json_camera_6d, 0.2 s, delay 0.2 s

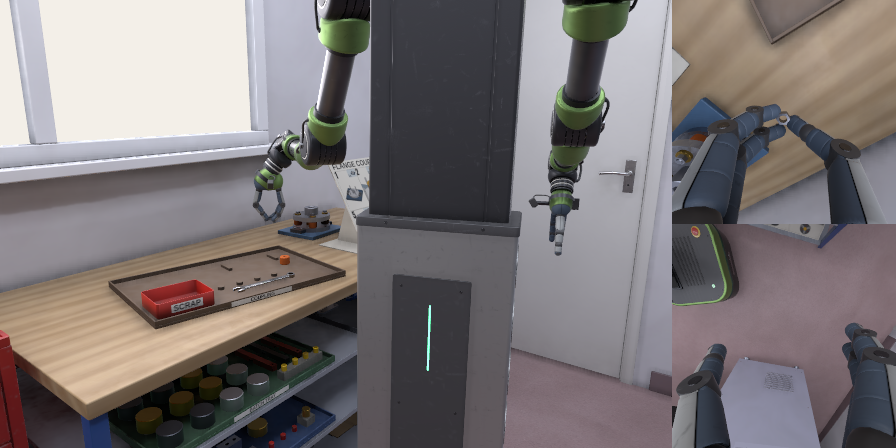R 631 55 1449, 1 97 23, 35 -22 91, 126, tips 0 -75 146, 12 74 147, -12 74 147. L -211 -25 1620, 1 97 23, -99 3 -11, 3, tips 0 12 145, 12 -12 147, -12 -5 145. Base. Camera 436, -1 -97 -23
{"right": {"position": [0.631, 0.055, 1.449], "rotation": [-0.935, -0.072, 0.347, 0.354, -0.215, 0.910], "gripper": 0.126, "thumb": [0.000, -0.075, 0.146], "index": [0.012, 0.074, 0.147], "middle": [-0.012, 0.074, 0.147]}, "left": {"position": [-0.211, -0.025, 1.620], "rotation": [0.111, 0.225, -0.968, -0.994, 0.033, -0.107], "gripper": 0.003, "thumb": [0.000, 0.012, 0.145], "index": [0.012, -0.012, 0.147], "middle": [-0.012, -0.005, 0.145]}, "base": [0.000, 0.000, 0.000]}

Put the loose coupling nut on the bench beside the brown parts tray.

{"right": {"position": [0.631, 0.055, 1.448], "rotation": [-0.935, -0.071, 0.347, 0.354, -0.216, 0.910], "gripper": 0.126, "thumb": [0.000, -0.075, 0.146], "index": [0.012, 0.074, 0.147], "middle": [-0.012, 0.074, 0.147]}, "left": {"position": [-0.216, 0.044, 1.616], "rotation": [0.112, 0.224, -0.968, -0.994, 0.031, -0.108], "gripper": 0.000, "thumb": [0.000, 0.008, 0.144], "index": [0.012, -0.006, 0.145], "middle": [-0.012, -0.005, 0.146]}, "base": [0.000, 0.000, 0.000]}
